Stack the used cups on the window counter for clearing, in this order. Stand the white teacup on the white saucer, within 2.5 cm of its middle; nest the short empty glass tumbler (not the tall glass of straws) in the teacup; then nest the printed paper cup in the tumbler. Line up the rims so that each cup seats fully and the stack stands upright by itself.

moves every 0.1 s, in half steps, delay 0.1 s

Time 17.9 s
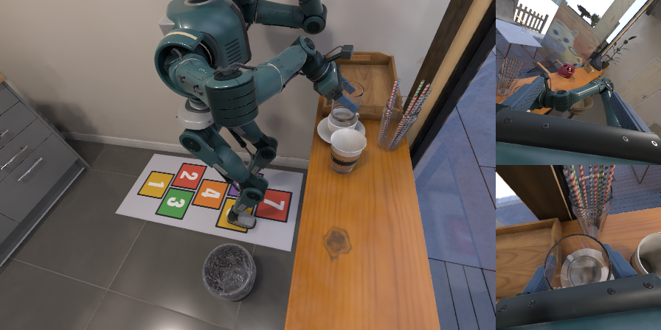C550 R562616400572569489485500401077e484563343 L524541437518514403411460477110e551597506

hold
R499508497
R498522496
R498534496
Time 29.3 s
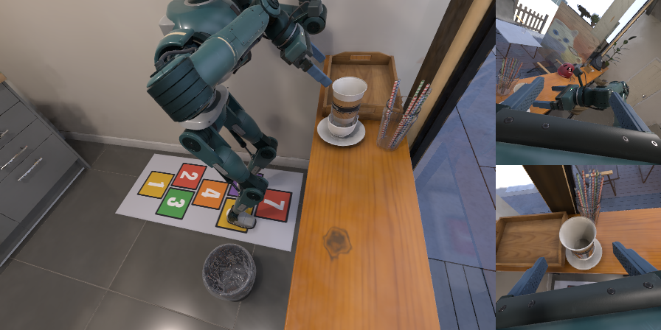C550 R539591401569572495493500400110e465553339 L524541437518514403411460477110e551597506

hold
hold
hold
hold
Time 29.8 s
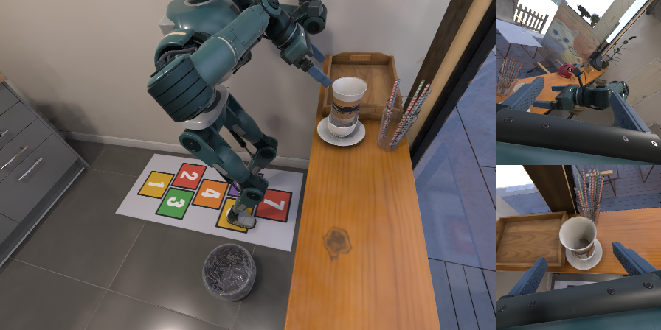C550 R540591401569572495493500400110e465553339 L524541437518514403411460477110e551597506

done
